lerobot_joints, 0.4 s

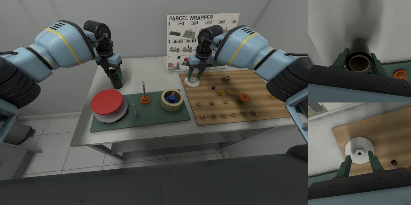R joints 116 32 -84 62 -96 91 -150, 651 -272 50, 0 0 -100, 1 -100 0, 46. L joints 120 18 -88 54 -92 91 -163, 665 173 72, 0 0 -100, -32 -95 0, 57. Torso joints 352. Base. Head -5 54. Camera 205 -6 443, 58 -5 -81, -8 -100 0
{"right_j1.pos": 115.5, "right_j2.pos": 31.6, "right_j3.pos": -84.2, "right_j4.pos": 62.3, "right_j5.pos": -95.6, "right_j6.pos": 90.6, "right_j7.pos": -149.9, "right_grip.pos": 42, "left_j1.pos": 119.7, "left_j2.pos": 18.1, "left_j3.pos": -88.1, "left_j4.pos": 53.9, "left_j5.pos": -91.9, "left_j6.pos": 90.8, "left_j7.pos": -162.8, "left_grip.pos": 52, "t1.pos": 352.5, "forward.pos": 0.0, "left.pos": 0.0, "turn_left.pos": 0.0, "pan.pos": -4.6, "tilt.pos": 54.4}

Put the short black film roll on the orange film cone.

{"right_j1.pos": 115.5, "right_j2.pos": 31.6, "right_j3.pos": -84.2, "right_j4.pos": 62.4, "right_j5.pos": -95.6, "right_j6.pos": 90.6, "right_j7.pos": -149.9, "right_grip.pos": 42, "left_j1.pos": 124.6, "left_j2.pos": 18.0, "left_j3.pos": -86.4, "left_j4.pos": 54.0, "left_j5.pos": -90.0, "left_j6.pos": 96.1, "left_j7.pos": -162.5, "left_grip.pos": 46, "t1.pos": 352.6, "forward.pos": 0.0, "left.pos": 0.1, "turn_left.pos": 0.0, "pan.pos": -4.6, "tilt.pos": 54.4}
